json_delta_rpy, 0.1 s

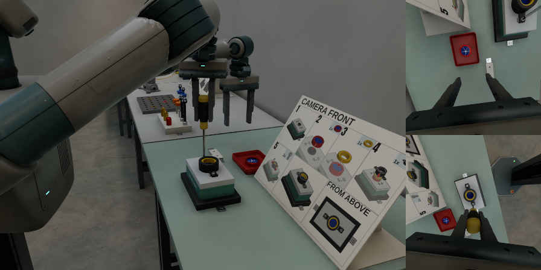R 484 201 221, 0 0 -100, -98 19 0, 29. L 616 397 137, 0 0 -100, -97 -26 0, 75. Base. Camera 449 -659 511, 3 93 -37, 100 -4 -1

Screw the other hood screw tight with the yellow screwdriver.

{"right": {"rotation": {"roll": 0.0, "pitch": -0.2, "yaw": -0.5}, "grip": 0.15}}
